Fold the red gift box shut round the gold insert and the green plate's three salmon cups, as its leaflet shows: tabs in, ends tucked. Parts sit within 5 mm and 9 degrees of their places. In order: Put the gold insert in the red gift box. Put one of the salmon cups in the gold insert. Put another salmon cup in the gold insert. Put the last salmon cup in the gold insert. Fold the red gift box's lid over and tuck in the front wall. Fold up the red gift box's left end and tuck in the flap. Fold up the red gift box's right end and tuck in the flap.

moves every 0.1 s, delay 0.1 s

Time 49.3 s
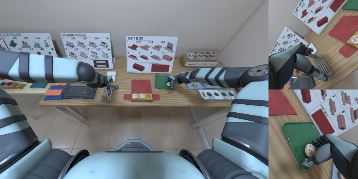C555 R574645366500600500483500599066t513500605i517579605m503579605r489579602e595549292 L462614336500600500499500400081t513510603i518411604m503410605r489410602e414527284 E500554

hold
Rt500502499i500495500m500496500r500497500
Rt500505499i500492500m500493500r500493500
Rt500508500i500489500m500490500r500490500
Rt500510500i500494500m500489500r500489500
Rt500506500i500495500m500495500r500495500
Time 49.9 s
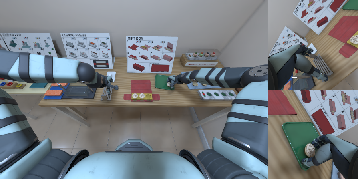C555 R574645366500600500483500599051t513506604i517569605m503570605r489571602e595549292 L462614336500600500499500400081t513510603i518411604m503410605r489410602e414527284 E500554

Rt500504500i500496500m500496500r500496500
Rt500504500
Rt500502500i500499500m500499500r500498500
Rt500507500i500497500m500498500r500494500
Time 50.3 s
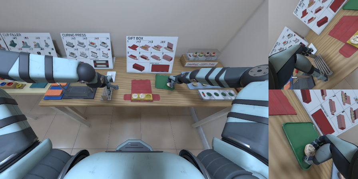C555 R574645366500600500483500599041t513512604i517565605m503565605r490566602e595549292 L462614336500600500499500400081t513510603i518411604m503410605r489410602e414527284 E500554

hold
Rt500507499i500495499m500497499r500495500
Ri500494499m500496499r500497500
hold
